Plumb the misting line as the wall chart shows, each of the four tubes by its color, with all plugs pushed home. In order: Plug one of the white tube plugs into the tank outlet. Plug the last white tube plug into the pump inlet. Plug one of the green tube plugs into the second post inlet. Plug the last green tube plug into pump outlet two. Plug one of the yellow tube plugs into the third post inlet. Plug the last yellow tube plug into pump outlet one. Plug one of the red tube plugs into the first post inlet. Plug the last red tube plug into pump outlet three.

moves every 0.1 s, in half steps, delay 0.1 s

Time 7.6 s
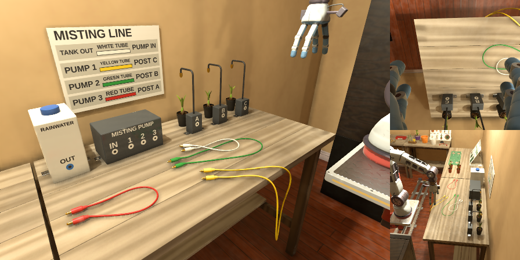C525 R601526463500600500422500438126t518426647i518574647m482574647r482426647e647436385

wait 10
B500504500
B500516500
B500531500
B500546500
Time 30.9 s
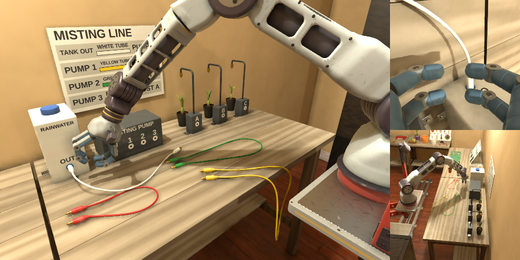C525 R421594397451584478426446460024t518480631i518520630m482520630r482480630e523484390

R581494554510554470500
R581498554508556468500
R585498559503560465500
R587498563499562464500
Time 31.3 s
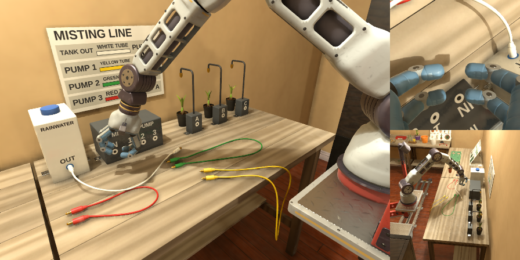C525 R438593408465594499407465489024t518480631i518520630m482520630r482480630e530474388

R588496567497564464500
R588498567495564464500
R591498570489564465500
R588506569485562466500
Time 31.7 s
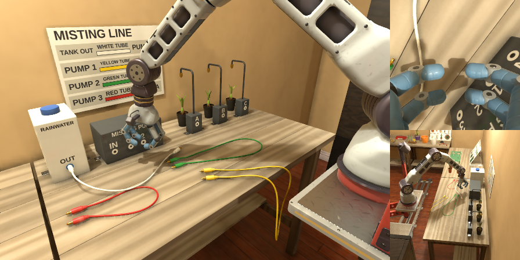C525 R457592421490599506406488531024t518480631i518520630m482520630r482480630e533472392

R581522560484556470500
R562538547486546478500
R538544527491528485500
R514538512497512493500
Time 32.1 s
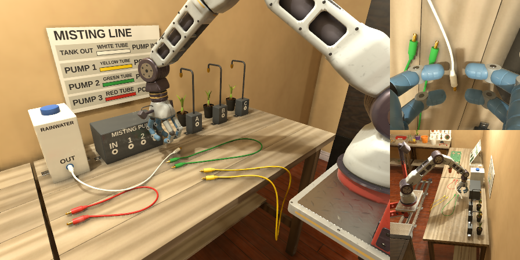C525 R474596433510599495425510565024t518480631i518520630m482520630r482480630e534476402

R502522502500504498500
hold
hold
hold
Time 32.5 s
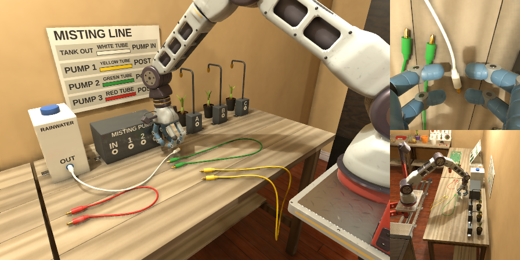C525 R476601434512599493429514569024t518480631i518520630m482520630r482480630e532479404

hold
R500512500
R502524500
R504536497
R506540497
R504536497
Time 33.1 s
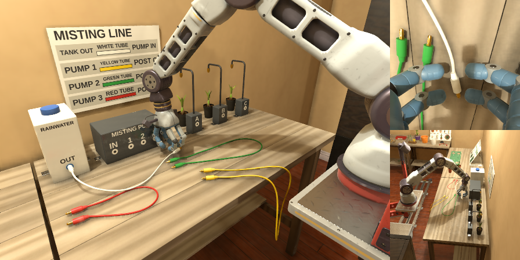C525 R476605434512599493429514569024t518480631i518520630m482520630r482480630e531481405

R504524499
R502512500
R500506500
hold
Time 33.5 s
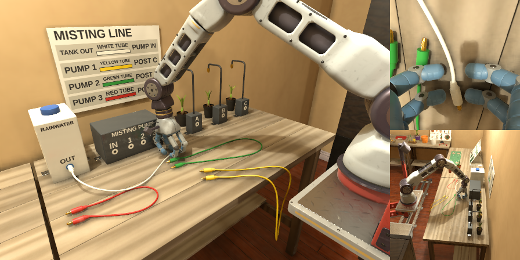C525 R477611434512599493429514569024t518480631i518520630m482520630r482480630e530484406

hold
Rt500501500i500499500m500498500r500501500
Rt500504500i500495500m500495500r500505500
hold
Rt500504500i500495500m500495500r500505500
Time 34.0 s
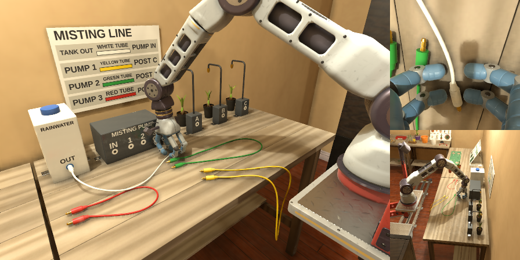C525 R477611434512599493429514569019t518483631i518517630m482517630r482483630e529484406

Rt500503500i500495500m500495500r500505500
Rt500503500i500495500m500495500r500504500
Rt500503500i500495500m500495500r500505500
Rt500504500i500495500m500500499r500499500
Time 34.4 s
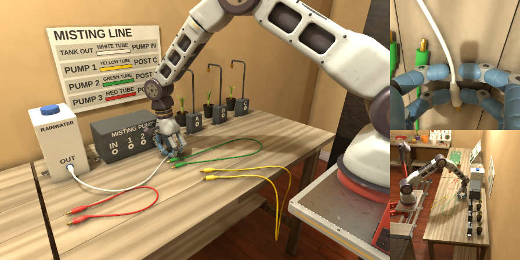C525 R477611434512599493429514569009t518487631i518512630m482513631r482487631e529484406

Rt500504500i500495500m500500499
Rt500504500i500495500r500500499
Rt500504500i500495500
Rt500504500i500495500
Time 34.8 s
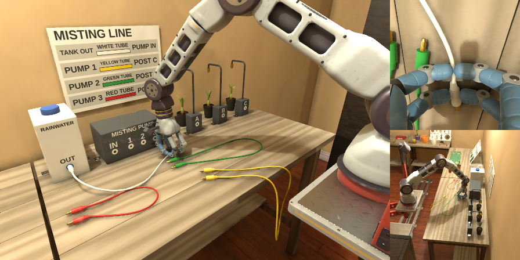C525 R477611434512599493429514569000t518491631i518506631m482512630r482486631e529484406

Rt500505499i500494499
Rt500501499i500498499
Rt500505496i500492495m500494498r500506498
hold
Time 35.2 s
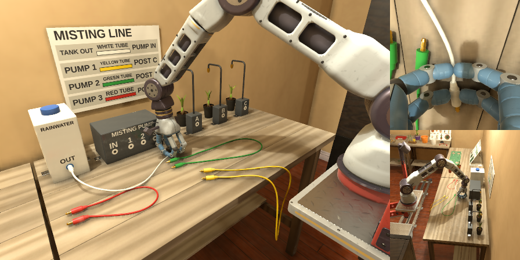C525 R477611434512599493429514569000t518491632i518506632m482512630r482487630e529484406

Rm500494497r500507497
Rt500506496i500491495m500493497
Ri500490494m500493496r500508496
Rt500507495i500490493m500492496r500509495
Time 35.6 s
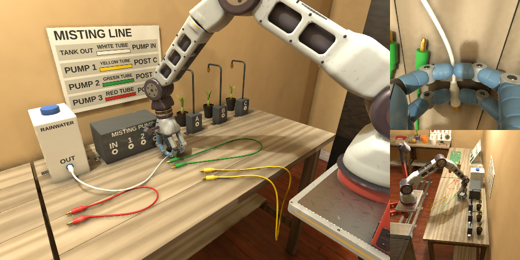C525 R477611434512599493429514569000t518491632i518506632m482511630r482487631e529484406

Ri500489493m500491496r500510495
Rt500508494i500488492m500490495r500511494
Rt500509494i500487492m500490494
Ri500486491m500489493r500512493
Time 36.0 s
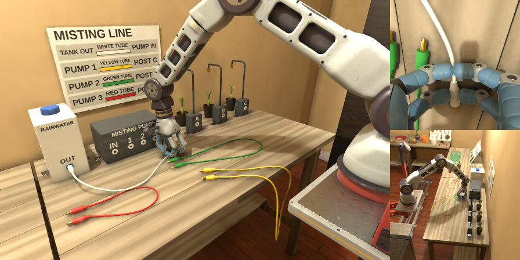C525 R477611434512599493429514569000t518492632i518506632m482511630r482487631e529484406

Rt500510493i500486490m500488493r500513492
Ri500485490r500514492
Rt500511492i500484489m500487492r500515491
R500498500m500486492r500516491
R500492500t500512491i500483488m500485491r500516490
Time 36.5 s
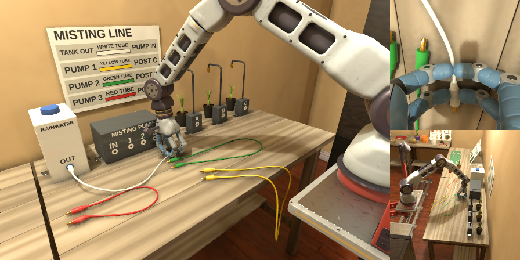C525 R477611434512599493429514569000t518492632i518506632m482511630r482487631e529484406

R502480500i500482487m500484490r500517489
R500464498500494500500t500513491i500481487r500518489
R490444492500476502500t500513490i500480485m500483489r500519488
R478430482503456504500t500514490m500482489
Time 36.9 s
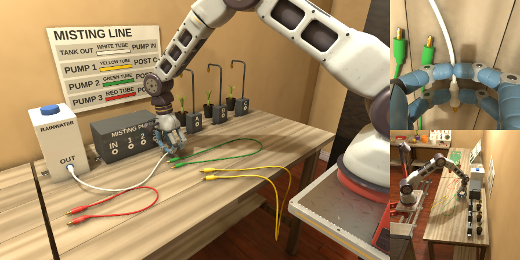C525 R476604433512599494425513564000t518492632i518506632m482511630r482487631e532480404

R463434464503440504500t500514489i500479484m500481488r500520487
R450450450503430506500t500515488m500481487r500521486
R437472439501426506500i500478483m500480487r500522486
R434488433501426506500t500516488i500477482m500479486r500522485
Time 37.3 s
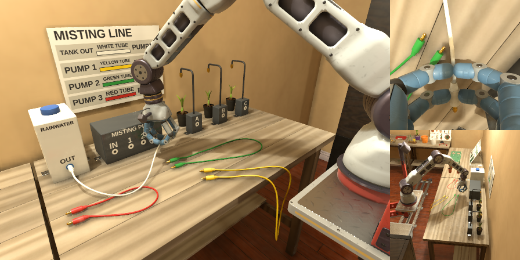C525 R468594426510600500405509530000t518492632i518506632m482511630r482487631e532475397

R434498431501428506500t500516487i500476481m500479485r500523484
R434496433500428508500t500517487m500478485r500524484
R430502440498428509500t500517486i500475480m500477484r500525483
R428512451497428507500t500518486i500474479m500477483r500525482
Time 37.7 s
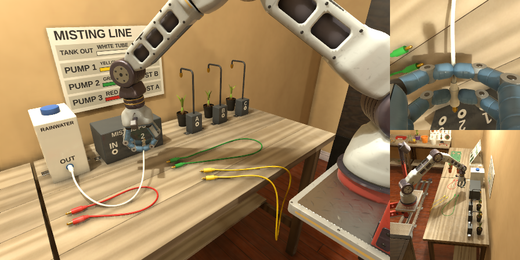C525 R454593412504600504402505478000t518492632i518506632m482511630r482487631e528477388

R430530473497434507500t500518485i500474478m500476482r500526481
R438542497497446505500t500519485i500473478r500527480
R456546516498468502500t500519484i500473476m500475481
R471536520498488502500i500472476r500528479
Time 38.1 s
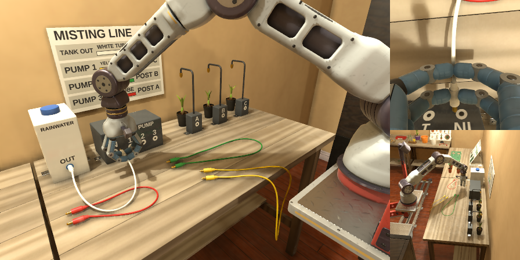C525 R440599408499600503420501440000t518492632i518506632m482511630r482487631e520486386

R487520515t500520483i500471475m500474480r500528478
R495506507500500502500i500471474m500473479r500529477
Rt500521482
R502500500i500470473m500472478r500530476
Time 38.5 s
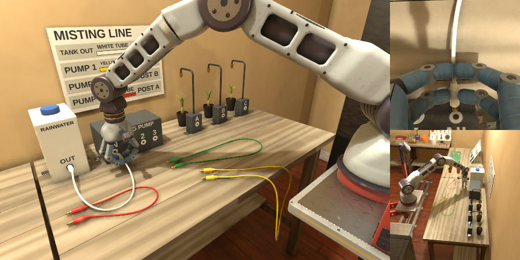C525 R438603411498600503422500438000t518492632i518505632m482511630r482487631e518492388

Rt500522481i500469472m500472477r500531475
Ri500469471m500471476r500531474
hold
R498500500r500532474
R493500505
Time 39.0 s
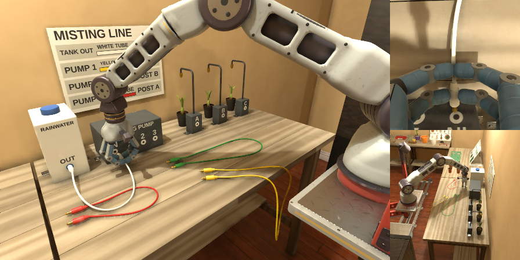C525 R438603411498600503422500438000t518492632i518505632m482511630r482487631e518492388

R488500512
R487500517
R487498515
R488498510
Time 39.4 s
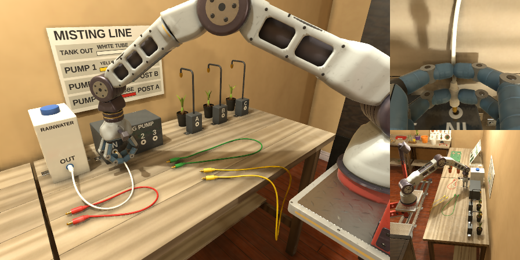C525 R436603413498600503422500438000t518492632i518505632m482511630r482487632e517494389

R493498507
R495498507t500523480i500468471
Rm500470476
Rr500532473
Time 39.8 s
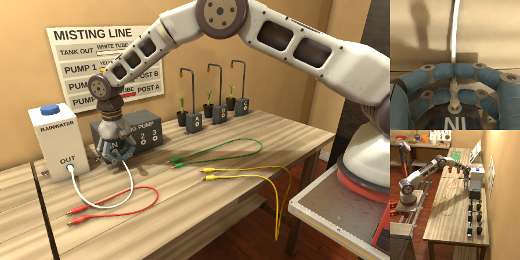C525 R434603414498600503422500438000t518492632i518505632m482511630r482487632e516496390

Ri500468470
Rm500470475
R493498507
R488498514
R485500519
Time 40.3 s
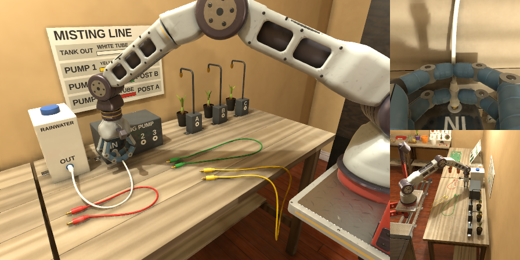C525 R434602415498600503422500438000t518492633i518505632m482511630r482487632e516496390

R486500521
R489500516
R490498514
R496498509
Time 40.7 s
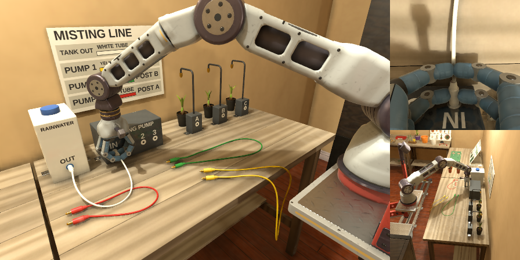C525 R433603416499600503422500438000t518492633i518505632m482510630r482487632e515498391

R499498504
hold
hold
R502498502
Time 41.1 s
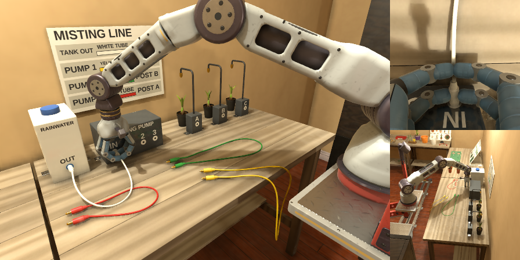C525 R433603416498600503422500438000t518492633i518505632m482511630r482487632e515498391

R504498499
hold
hold
R500500500500500500500
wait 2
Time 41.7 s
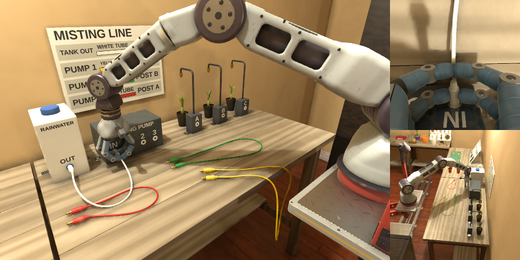C525 R433602416498600503422500437000t518492633i518505632m482511630r482487632e515498391

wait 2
R502498498t500518484i500474477m500475481r500527479
Rt500504493i500492491m500490493r500512491
Rt500492497i500510497m500505499r500498497
R502500498t500489499i500514499m500508500r500494499
Rt500489501i500515501m500509501r500493500
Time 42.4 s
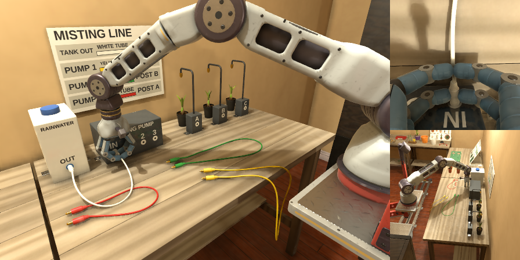C525 R433602416498600503422500438000t518491630i518506630m482511630r482487631e516497391

Rt500495501i500508502m500506501
Rm500502500r500498500
hold
R500498500i500499500r500501500
hold
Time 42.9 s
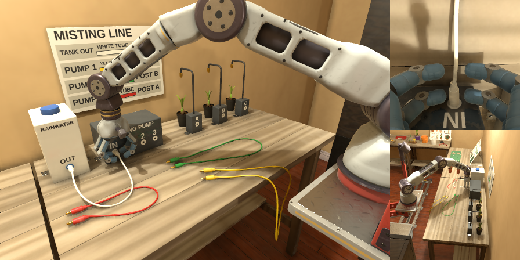C525 R433602416498600503422500437023t518481631i518519631m482519630r482481631e516497391

R500496500
R500494500
R509480494
R520464486
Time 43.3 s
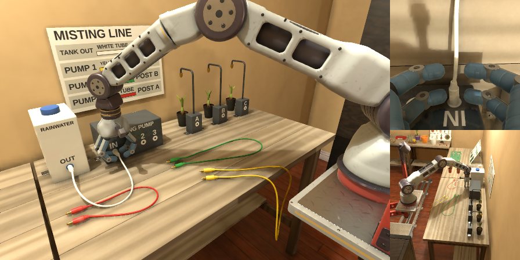C525 R433601416498600503422500437022t518481631i518519631m482519630r482481631e516497391

R542456486498484500500
R564462496498464502500
R580472511496446503500
R581486519494436503500
